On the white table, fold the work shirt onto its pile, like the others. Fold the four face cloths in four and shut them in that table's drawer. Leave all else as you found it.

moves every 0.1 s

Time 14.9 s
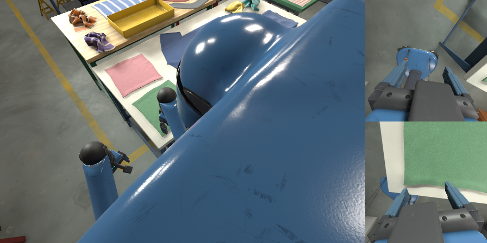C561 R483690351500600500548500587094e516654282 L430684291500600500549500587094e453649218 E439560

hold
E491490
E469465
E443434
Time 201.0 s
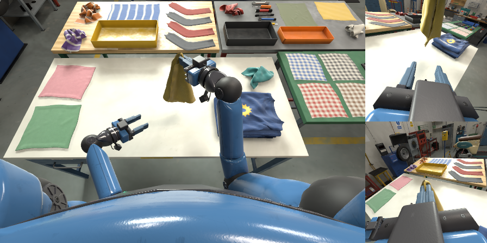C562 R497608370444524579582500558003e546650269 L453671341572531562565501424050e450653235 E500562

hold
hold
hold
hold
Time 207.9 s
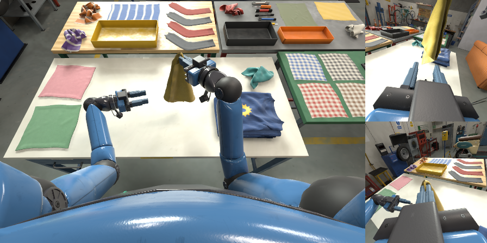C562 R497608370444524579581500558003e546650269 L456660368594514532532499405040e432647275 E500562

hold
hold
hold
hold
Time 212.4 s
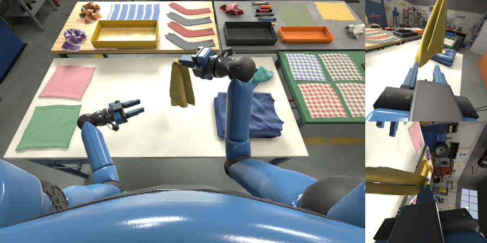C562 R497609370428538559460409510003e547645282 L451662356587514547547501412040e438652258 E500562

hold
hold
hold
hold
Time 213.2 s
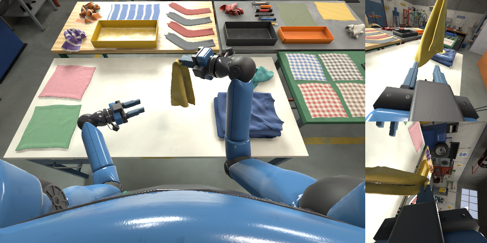C562 R497609370428538559460409510003e547645282 L451662356587514547547501412040e438652258 E500562

hold
hold
hold
hold
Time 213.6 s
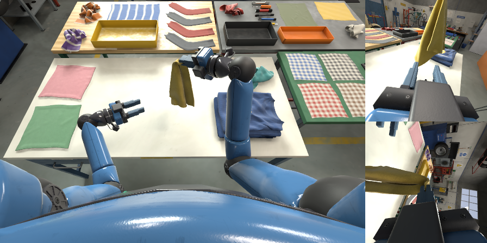C562 R497609370428538559460409510003e547645282 L451662356587514547547501412040e438652258 E500562

hold
hold
hold
hold
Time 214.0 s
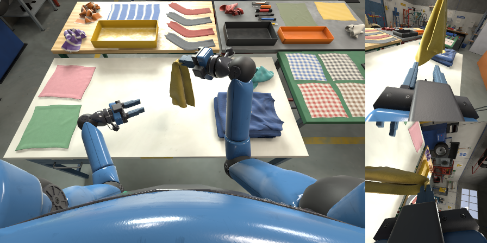C562 R497609370428538559460409510003e547645282 L451662356587514547547501412040e438652258 E500562

hold
hold
hold
hold
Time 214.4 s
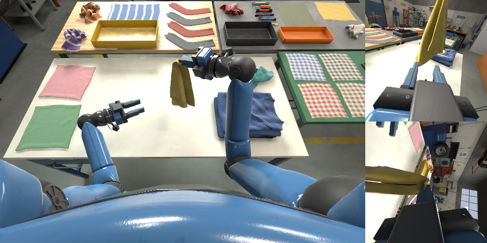C562 R497609370428538559460409510003e547645282 L451662356587514547547501412040e438652258 E500562

hold
hold
hold
hold
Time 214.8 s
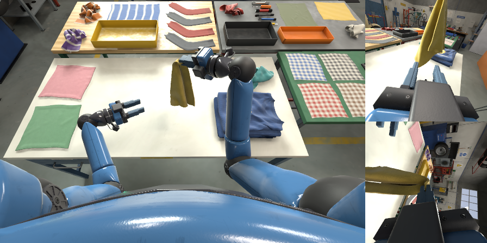C562 R497609370428538559460409510003e547645282 L451662356587514547547501412040e438652258 E500562

hold
hold
hold
hold
hold
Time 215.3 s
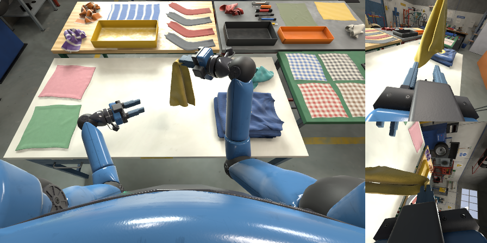C562 R497609370428538559460409510003e547645282 L451662356587514547547501412040e438652258 E500562

L501499505500503499500
L503500512500507499500
L507501518500511498500
L510501522500513498503
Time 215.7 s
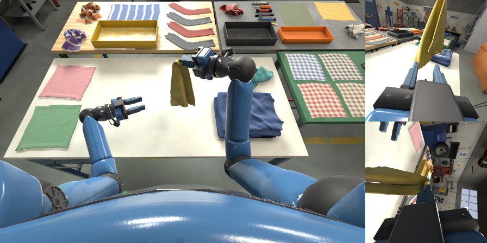C562 R497609370429538559460409510003e547645282 L453662361592512538538500408040e434650267 E500562

L512501521500514498500
L514501518500515498500
L516500514501515498500
L517500510501514498503
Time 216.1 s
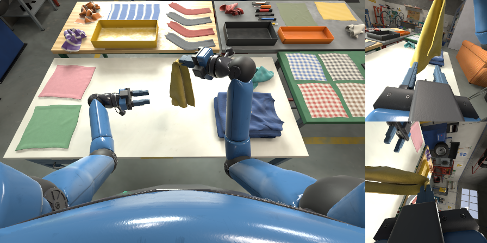C562 R497609370429538559460409510003e547645282 L458662368598509519519499402043e429642286 E500562

L519501506500514498494
L521501503500514499500
L524501501500514499500
L526502500500513498500
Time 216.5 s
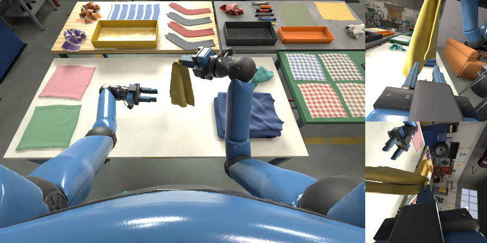C562 R497609370429538559460409510003e547645282 L469663371600505494494500400037e430631302 E500562

L523502500500511499500
L517501499500508500500
L509500498
L502500499500501500500
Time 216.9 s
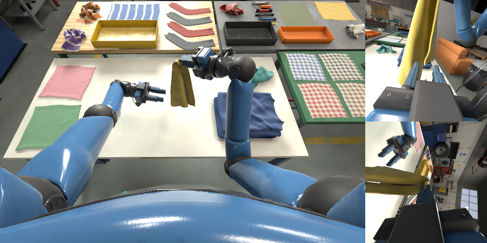C562 R497609370428538559460409510003e547645282 L476663371598503482482500402037e431620313 E500562

R499499499 L499500499500500500503
hold
hold
L500500500500500500496
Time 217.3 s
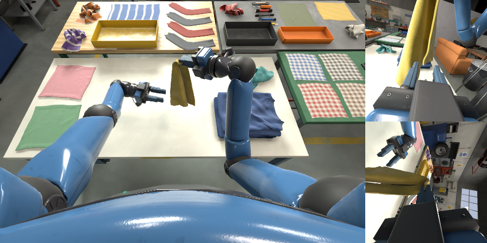C562 R497609370429538559460409510003e547645282 L476663371598503482482500402040e432620314 E500562

hold
hold
L500500500500500500506
hold
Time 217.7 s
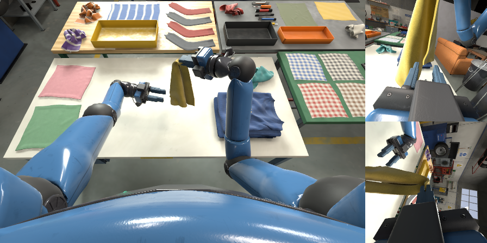C562 R497609370428538559460409510003e547645282 L476664371598503482482500402035e431618315 E500562

L500499500
hold
hold
hold
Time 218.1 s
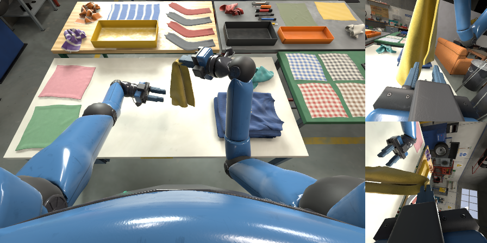C562 R497609370428538559460409510003e547645282 L476663371598503482482500402036e431619315 E500562

L503499499
L507499498
L510500497
L513499497
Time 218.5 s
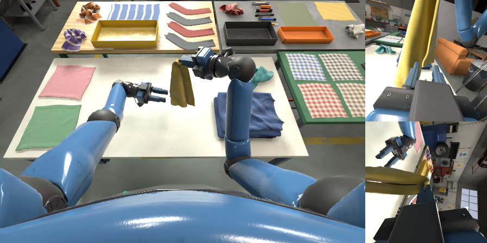C562 R497609370428538559460409510003e547645282 L480663370598503482482500402036e433623312 E500562

L514499497
L514499497
L514499497
L513499496
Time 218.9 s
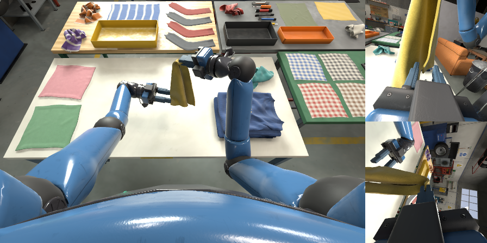C562 R497609370428538559460409510003e547645282 L486663369598503482482500402036e437628307 E500562

L510499497
L508499498
hold
hold
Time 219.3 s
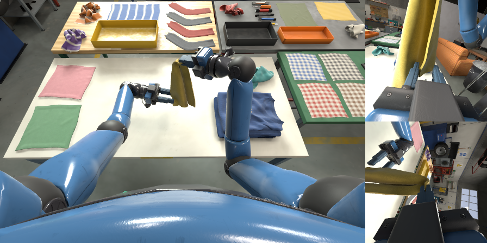C562 R497609370428538559460409510003e547645282 L489663368598503482482500402036e439630305 E500562

hold
L500500500500500500464
hold
hold
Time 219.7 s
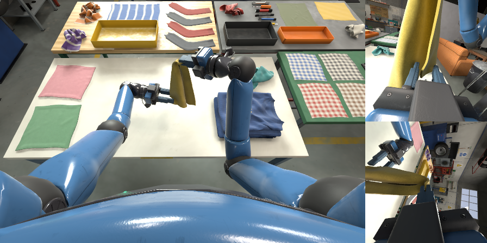C562 R497609370428538559460409510003e547645282 L489663368598503482482500402035e439630305 E500562

hold
hold
hold
hold
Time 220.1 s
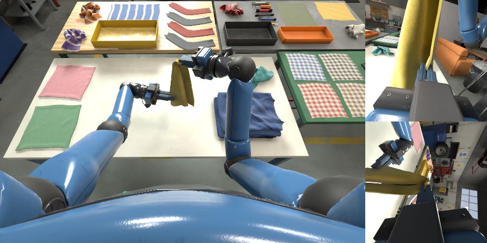C562 R497609370428538559460409510003e547645282 L489663368598503482482500402006e439630305 E500562

hold
hold
hold
hold
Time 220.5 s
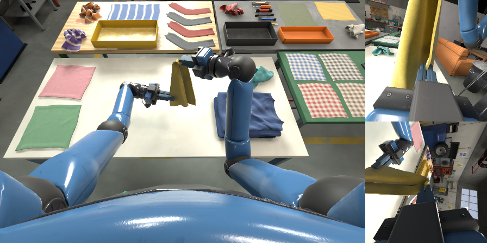C562 R497609370428538559460409510003e547645282 L489663368598503482482500402006e439630305 E500562

hold
hold
hold
hold
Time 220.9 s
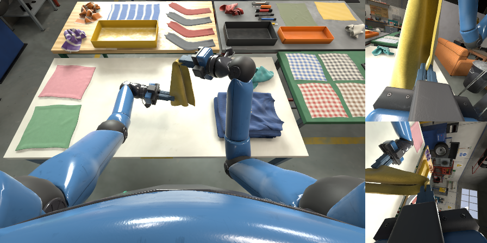C562 R497609370428538559460409510003e547645282 L489663368598503482482500402006e439630305 E500562

hold
hold
hold
hold
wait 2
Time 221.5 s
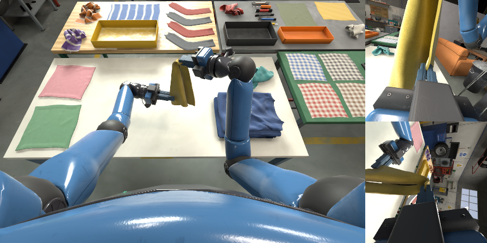C562 R497609370428538559460409510003e547645282 L489663368598503482482500402006e439630305 E500562

hold
hold
hold
hold
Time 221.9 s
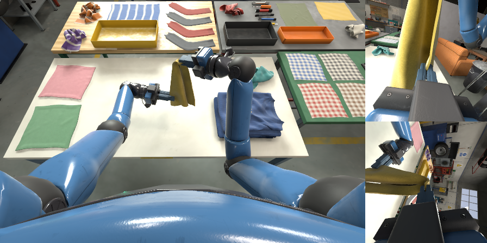C562 R497609370428538559460409510003e547645282 L489663368598503482482500402006e439630305 E500562

hold
hold
hold
R499501498499501499500 L495498499501498503500
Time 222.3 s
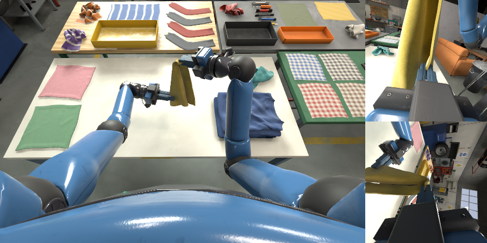C562 R497609370429538559460409511003e547645282 L489663368598504482482500402006e439630305 E500562

R499502497498503499500 L490497498502496506500
R498503494497505499500 L484495496503494508500
R497504492496507498500 L480493495504493510500
R497505492495507498500 L479492494505492510500
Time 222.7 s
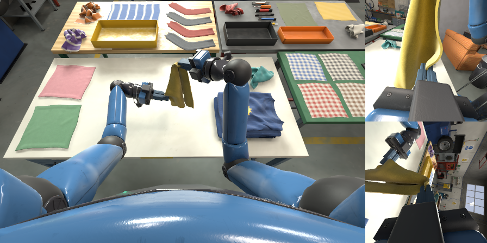C562 R497611368434542562460410518003e546646280 L482661367598517491490503401006e437638294 E500562

R497506493495507498500 L479493494505491511500
R498507494495508498500 L480493495505491511500
R498507493496508498500 L481492495505492511500
R498508493495507498500 L481492495505492511500
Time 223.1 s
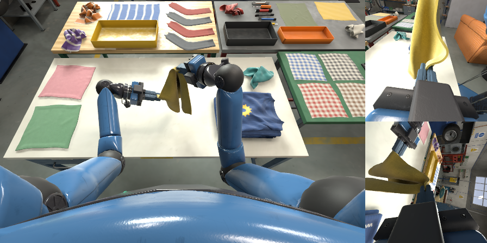C562 R495614365444549566460413530003e543647277 L472657364593536508504511401006e436644283 E500562

R498508493495507498500 L480493494505492511500
R498508492495507499500 L481492494505493511500
R499508492495508499500 L481492494505494512500
R499509492495508499500 L482492493505494512500
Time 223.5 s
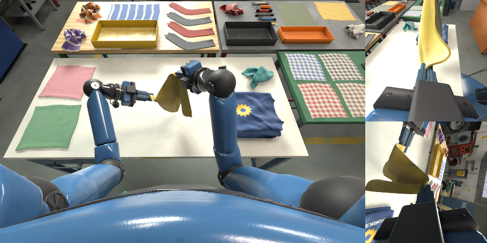C562 R495618362453555569462417541003e541647275 L463654362584551521512520403006e436647276 E500562

R499510492495507499500 L482491492506495513500
R499510492495507499500 L483490492506496513500
R500510492495508499500 L483489492506495513500
R500511492495508499500 L482490491505495513500
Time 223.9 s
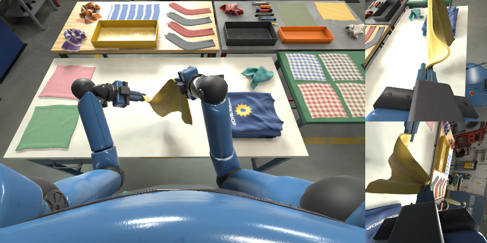C562 R494623358461561569467421551003e540648272 L455649358570564533515532406006e436649272 E500562

R499512491495508500500 L482491491505495513500
R499512492495508500500 L483491492506496513500
R499512492495507499500 L484491492506496512500
R498512492495508500500 L484492493506495512500
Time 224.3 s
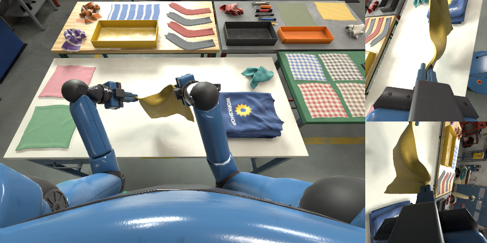C562 R494628355470566569473425561003e539649269 L447645354554573543514543411006e437650268 E500562

R498511492495509502500 L484493493506495513500
R498511493496509504500 L484493492506495513500
R497511493496509505500 L484493493507495512500
R497511492495509505500 L484493493507495512500
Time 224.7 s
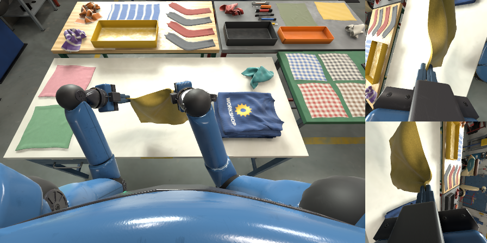C562 R493633351476569568487428568003e539650266 L440643351535576554512554417005e438651263 E500562

R497511493495509505500 L484494493507495512500
R497512493496510505500 L485494493507495512500
R497511493496509505500 L486494494507495512500
R497509495497507505500 L488496495506496510500
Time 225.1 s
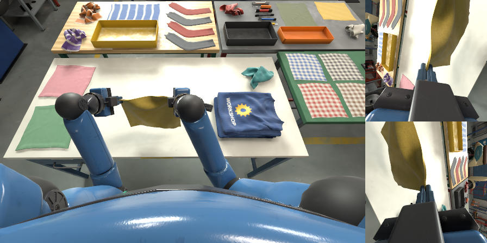C562 R491638348479572566502432574003e539650263 L433640348517575564507564424005e441652257 E500562

R498506497498505503500 L492497496504497507500
R499503498498503501500 L496498498502498504500
hold
hold
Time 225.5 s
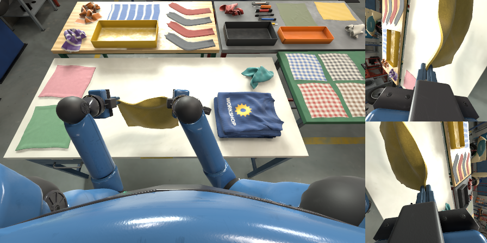C562 R491640348481573566506434575003e539651263 L432639347511574567505567426005e442653254 E500562

R500500500
hold
L500500499
hold
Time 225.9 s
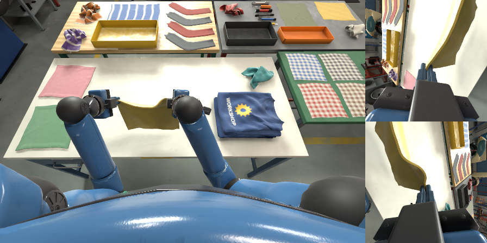C562 R491640348481573566506434575003e539651263 L432639347512574567505567426005e442653254 E500562

hold
hold
R501502494499500501500 L499502494499500500500
R502504486497500501500 L498505486497500499500
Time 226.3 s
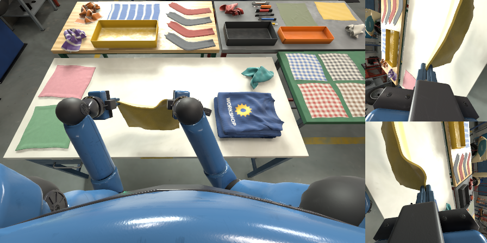C562 R491641346480574565506435576003e540651261 L432640345512575566505565425005e442653253 E500562

R503508478495500500500 L497509478495501499500
R503512473494499500500 L497513474493501500500
R502516473492499501500 L499517473492500500500
R501520478491499500500 L500520477492501500500
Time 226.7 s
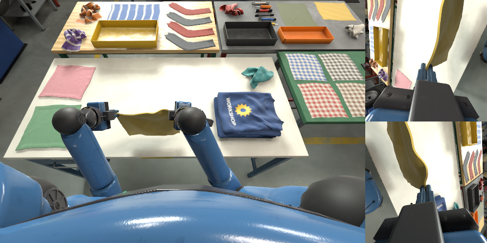C562 R492647335479580557506443582003e543652256 L431647334513581557505557418005e444653247 E500562

R500523493493499500500 L500522493493501500500
R500523509494500500500 L500523509494500500500
R500523519495500500500 L500523519495500500500
R499523522496499500500 L499522522496500500500
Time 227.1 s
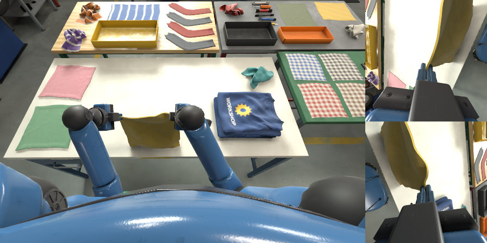C562 R492657339479584550505450587003e544652256 L431657338514586550505550413005e444653247 E500562

R499521522496499500500 L500521522496500500500
R500519521497500500500 L500520521497500500500
R501519521497500500500 L500519520498500500500
R500519521497500500500 L500519521498500501500
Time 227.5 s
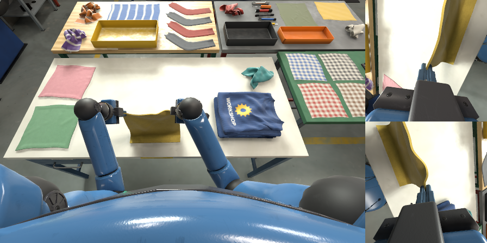C562 R492666349479587545504455589003e543651261 L430667348514588546504546411003e442653253 E500562

R500519522497500500500 L500519522497500501500
R500519522498500500500 L500519522497500500500
R500519522498499500500 L500519523497501500500
R500519522497499500500 L500519522
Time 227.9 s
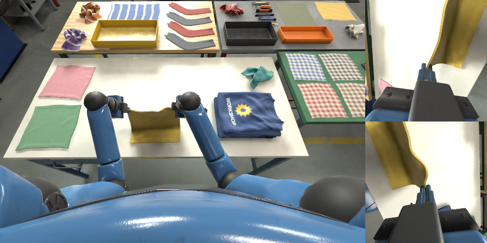C562 R492674357479588542504458591003e541650267 L431674357514590542504542409003e441652261 E500562

R500519522 L500519521499500500500
R500519521 L500519521
R500519521 L500519521
R500519521 L500520521
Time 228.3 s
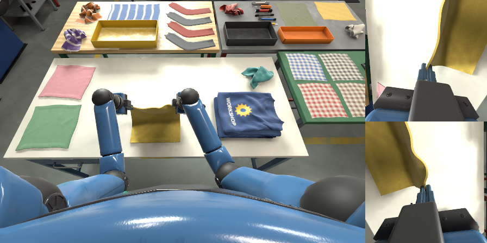C562 R492683368479589540503460591003e539648274 L430683367514590541504541409003e440650267 E500562

R500520521 L500519521
R500520521 L500519521
R500520521 L500520521
R500519521 L500520521
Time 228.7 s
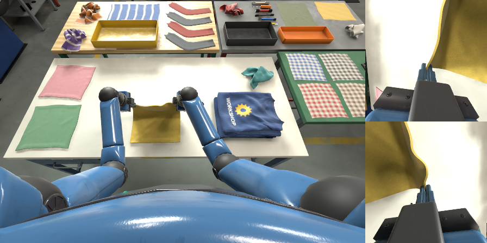C562 R492694378479589540503460591003e537645281 L430694378514590541504541409003e439648275 E500562

R500519522501500500500 L500520521
R500519522 L500519522501500500500
R500519522502501500500 L500519522502500500500
R500519522503501500500 L500519522503499500500
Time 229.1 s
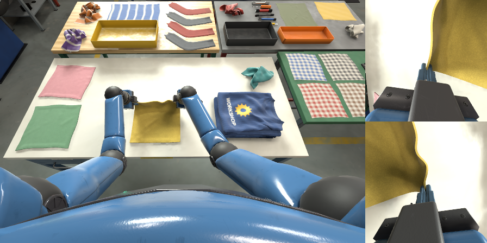C562 R491703388479588542504458590003e534640289 L430703388514589543504542410003e437644283 E500562

R500520521503500500500 L500519522504499500500
R500519521503500500500 L500518521503500500500
R500515517503500500500 L500515517502500500500
R500510512502500500500 L500510512502500500500
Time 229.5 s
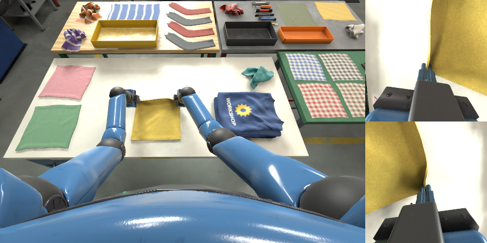C562 R491711397479586546504454589003e532632299 L430711396514588546504546411003e436639292 E500562

R500504506 L500505505
R500500501
hold
hold
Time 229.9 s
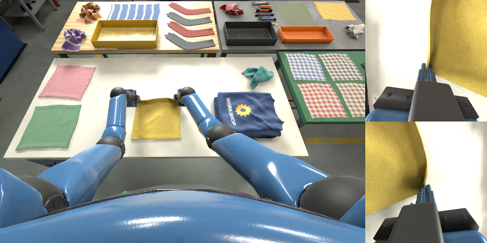C562 R491711398479586546504453588003e531630302 L430711397514587547504547412003e436638294 E500562

hold
R500499500 L500499500
R500494499498500499500 L500494499498500501500
R500487497496500498500 L500487497496499502500
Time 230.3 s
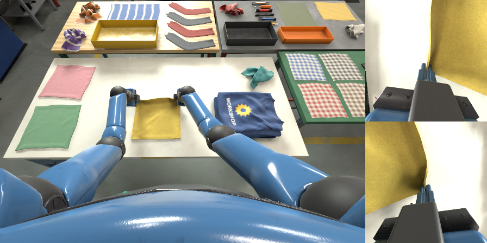C562 R491709397480587545504455589003e531630301 L430709397513588545504545411003e436638293 E500562

R500479494494500498500 L500479494493499502500
R500475491492500498500 L500475491491500502500
R500476489492500498500 L500475488492500502500
R500478486493500498500 L500477486494500501500
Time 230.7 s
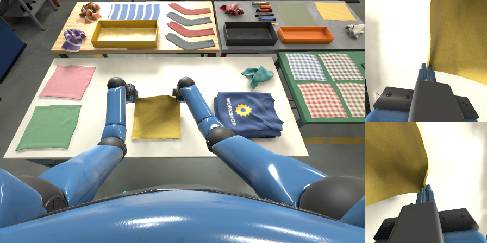C562 R492699394483592535503465594003e531632300 L430699392510593535503535406003e437639293 E500562

R500480480495500499500 L500480481496500500500
R500482476 L500481477497500500500
R500486475 L501485474
R501489475501500500500 L500488474501500500500
